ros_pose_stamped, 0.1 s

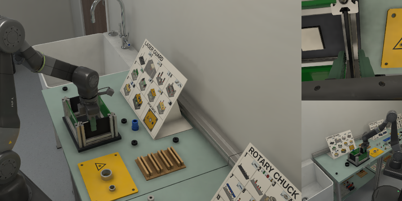R 458 -1 981, 0 0 -100, -34 -94 0, 22. Base. Camera -224 -1004 1923, 59 58 -57, 69 -72 -1
pose: {position: {x: 0.4579, y: -0.0007, z: 0.9812}, orientation: {x: -0.985, y: 0.175, z: 0.001, w: 0.000}}
gripper: {position: 0.0225}
base: {forward: 0.0000, left: 0.0000, turn_left: 0.000}

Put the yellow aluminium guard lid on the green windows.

pose: {position: {x: 0.4577, y: -0.0004, z: 0.9814}, orientation: {x: -0.985, y: 0.175, z: 0.001, w: 0.000}}
